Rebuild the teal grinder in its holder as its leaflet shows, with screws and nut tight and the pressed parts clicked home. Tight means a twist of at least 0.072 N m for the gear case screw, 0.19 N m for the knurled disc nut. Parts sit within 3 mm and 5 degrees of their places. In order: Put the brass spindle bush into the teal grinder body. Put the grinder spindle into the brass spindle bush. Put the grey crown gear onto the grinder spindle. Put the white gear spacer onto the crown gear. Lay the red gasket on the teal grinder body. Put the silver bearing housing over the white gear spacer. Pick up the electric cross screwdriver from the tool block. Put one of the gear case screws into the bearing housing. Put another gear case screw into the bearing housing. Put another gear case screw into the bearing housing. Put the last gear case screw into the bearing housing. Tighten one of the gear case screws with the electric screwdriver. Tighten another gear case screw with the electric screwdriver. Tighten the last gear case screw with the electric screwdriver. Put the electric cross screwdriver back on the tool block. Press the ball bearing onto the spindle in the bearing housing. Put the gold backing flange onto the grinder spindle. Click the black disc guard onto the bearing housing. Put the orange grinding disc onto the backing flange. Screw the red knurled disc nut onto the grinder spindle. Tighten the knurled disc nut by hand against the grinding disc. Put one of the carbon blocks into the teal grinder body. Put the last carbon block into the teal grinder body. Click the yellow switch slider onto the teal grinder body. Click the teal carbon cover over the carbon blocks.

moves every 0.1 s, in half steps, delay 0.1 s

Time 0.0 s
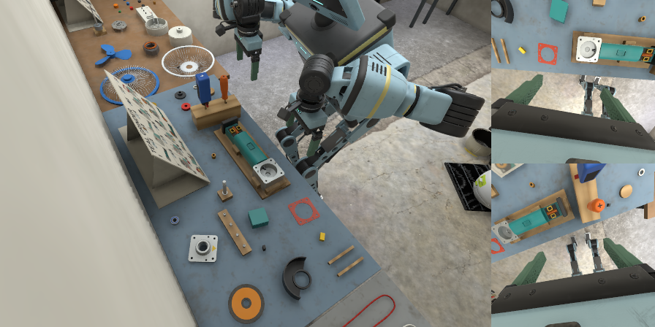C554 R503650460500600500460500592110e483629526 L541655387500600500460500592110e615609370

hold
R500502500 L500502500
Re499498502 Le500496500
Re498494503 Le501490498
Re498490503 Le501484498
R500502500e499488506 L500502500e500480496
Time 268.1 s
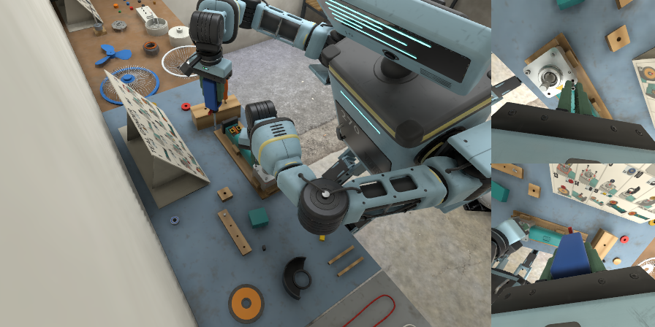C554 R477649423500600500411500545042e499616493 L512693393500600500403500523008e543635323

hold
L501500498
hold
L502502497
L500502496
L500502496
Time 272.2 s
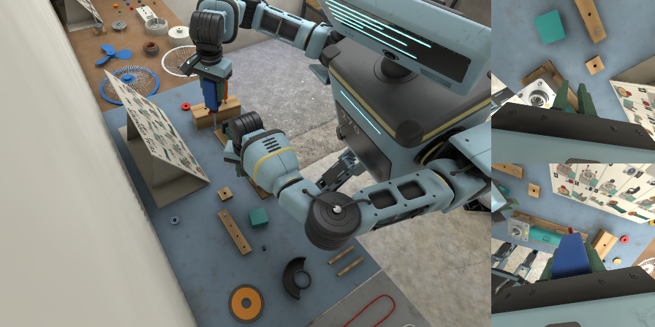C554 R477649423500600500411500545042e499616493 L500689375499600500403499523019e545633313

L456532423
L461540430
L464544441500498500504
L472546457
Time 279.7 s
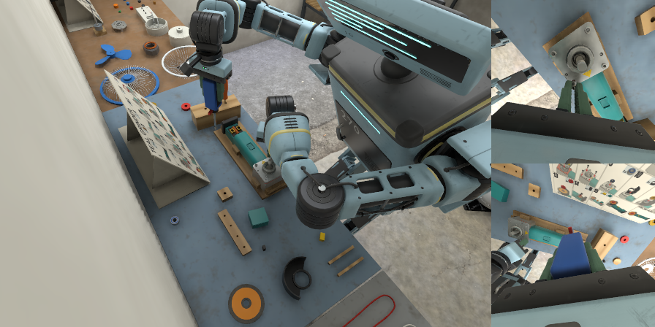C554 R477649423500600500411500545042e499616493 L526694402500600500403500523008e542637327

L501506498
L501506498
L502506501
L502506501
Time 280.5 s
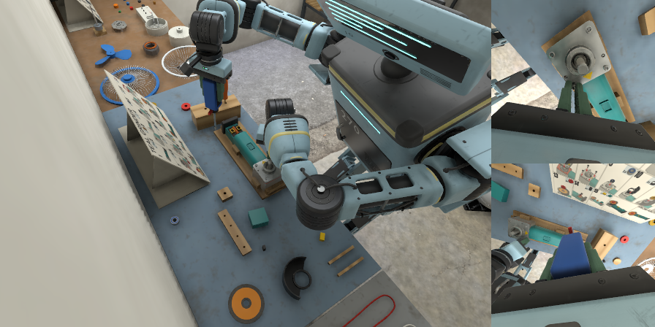C554 R477649423500600500411500545042e499616493 L526697402500600500403500523008e542638327

hold
hold
hold
L500500500500500500507
hold
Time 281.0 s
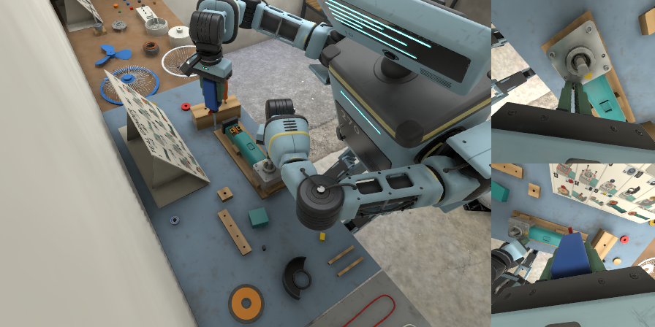C554 R477649423500600500411500545042e499616493 L526697402500600500403500523008e542638327

hold
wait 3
L500494500
L500490500
L502482501
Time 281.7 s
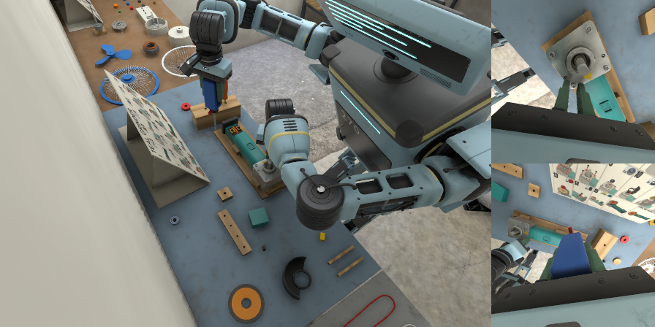C554 R477649423500600500411500545042e499616493 L526697402500600500403500523015e542638327

L502472501500500500505
L501456498
L501444494499502502500
L504442484500508500500
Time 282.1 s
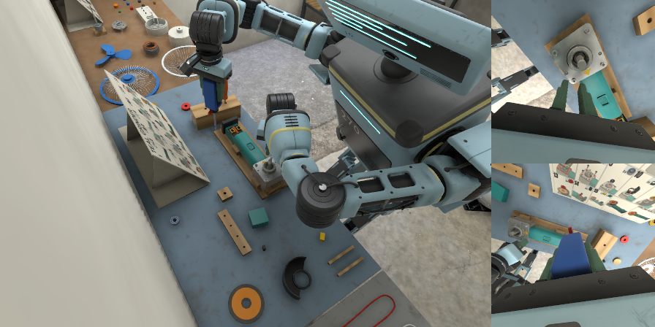C554 R477649423500600500411500545042e499616493 L526690402500600500403499523020e542635326

L504446472500514500503
L506458457498520499500
L509472448498526499500
L510484437500532500500
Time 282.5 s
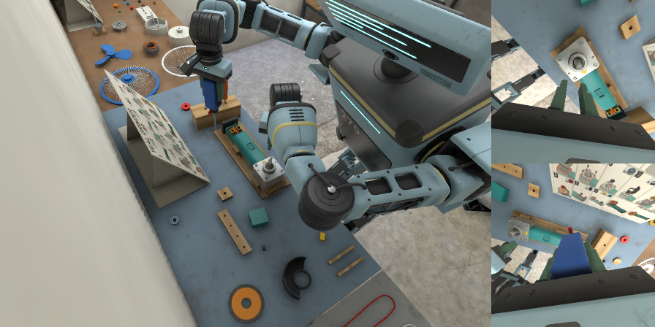C554 R477649423500600500411500545042e499616493 L527679396499600500405499532023e543629321

L511492431500536500505
L512496429500538500500
L514496430500538500500
L514496430498538499500
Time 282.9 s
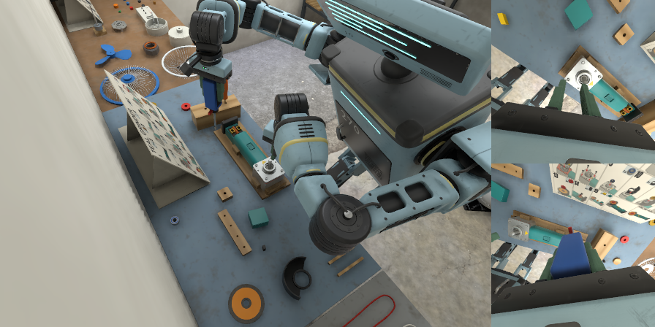C554 R477649423500600500411500545042e499616493 L529677382499600500417499555028e547628307

L514498430498538499504
L513500432500538500500
L514500434500538500500
L515500437498538499500e540496449
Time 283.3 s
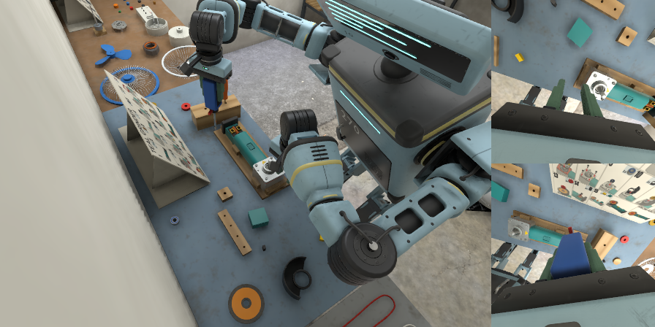C554 R477649423500600500411500545042e499616493 L532676367499600501436499577032e555628293

L514500439498538499505
L514500439500538500500
L514500439501538498500
L511500440498536499500
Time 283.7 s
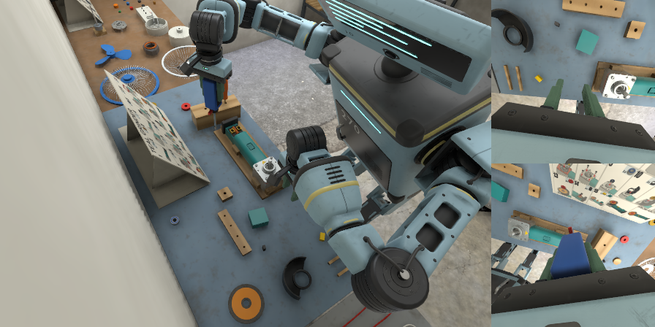C554 R477649423500600500411500545042e499616493 L535676353499600501460499592037e565628282

L510500441498536499503
L512500442500536500500
L513500443500536500500
L511500451498530499500
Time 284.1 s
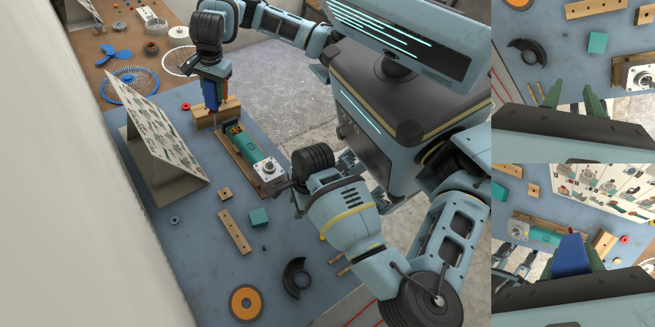C554 R477649423500600500411500545042e499616493 L537676341500600501487499599040e575629273

L510500462498524499500
L507500476500518500500
L504500484500510500505
L502500492500504500500
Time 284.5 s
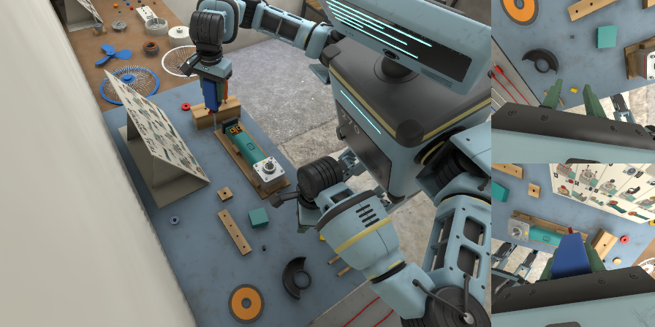C554 R477649423500600500411500545042e499616493 L539676332500600501506499600040e583630268

hold
L499500502500500500497
hold
L500500500
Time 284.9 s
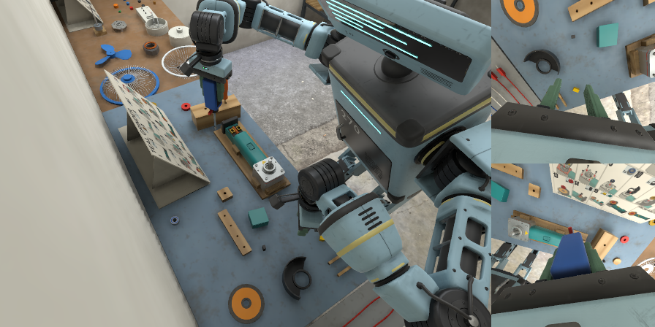C554 R477649423500600500411500545042e499616493 L540676331500600501508499600042e584630268

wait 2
R506498494
R513496489
R525496480
R535496469
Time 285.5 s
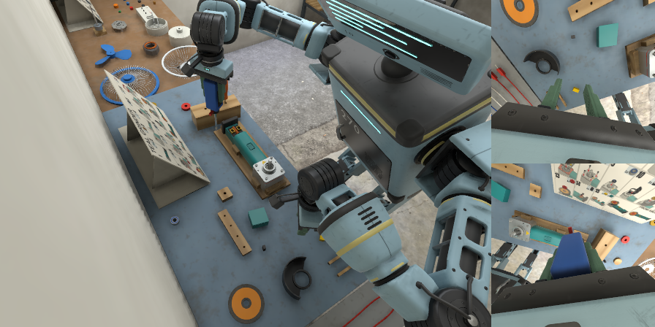C554 R478649422500600500410500545042e499616492 L540676331500600501508499600042e584630268

R549494458
R556492449
R561492445
R563494446
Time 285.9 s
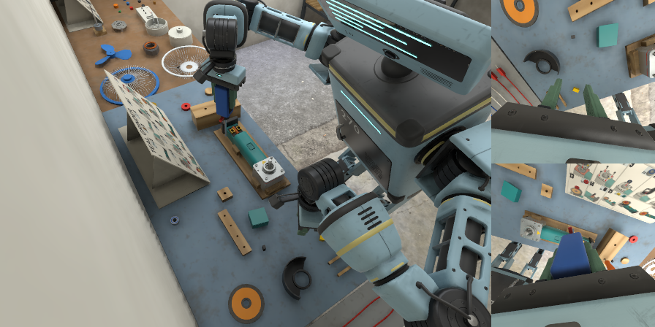C554 R488648413500600500411500545042e497615486 L540676331500600501508500600042e583630268

R563498448
R563502448e489484450
R561506452 Le500494500
R556510458
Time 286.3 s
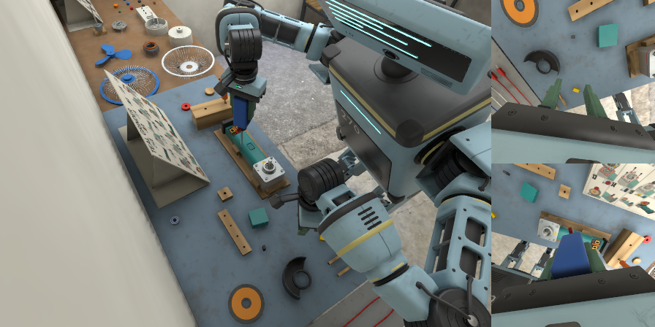C554 R502648402500600500411500545042e494612476 L540676331500600501508499600042e583630268

R544514467
R532520476
R517518486
R508518493
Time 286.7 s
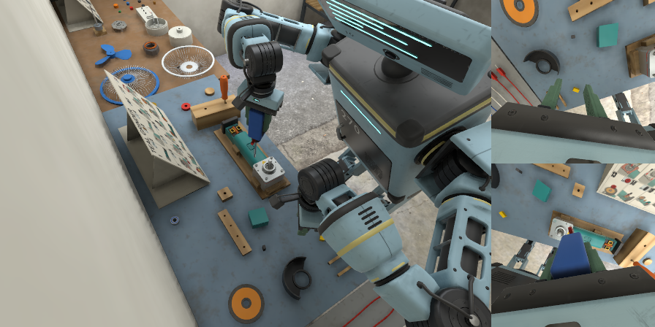C554 R511651394500600500411500545042e492611467 L540676331500600501508499600042e584629268

R505516498
R503514499
R500510500
R499506502
